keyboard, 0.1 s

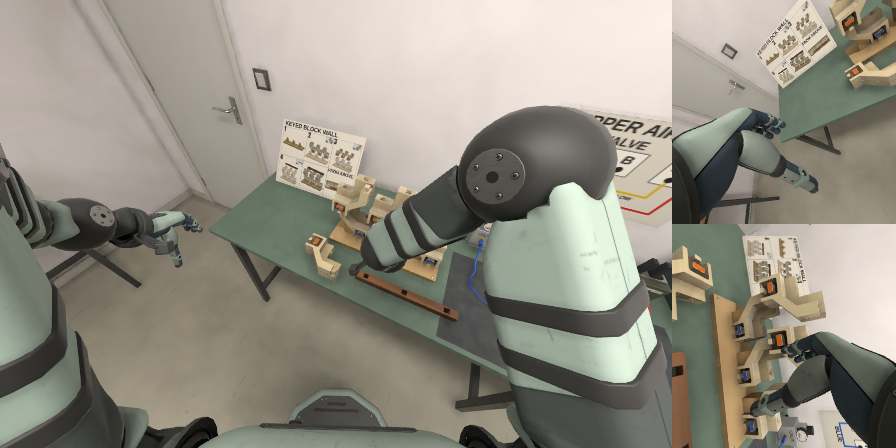R 132 509 381, 31 92 24, -13 -21 97, 78, tips 13 -7 104, 17 81 107, 3 86 105, -10 86 102. L -325 397 294, 0 100 0, -2 0 -100, 79, tips 13 7 104, 17 -85 105, 3 -85 106, -11 -86 102. Base. Camera 726, 0 75 67, 100 0 0

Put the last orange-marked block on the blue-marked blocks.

R> a3 f8 w2 e3 j2
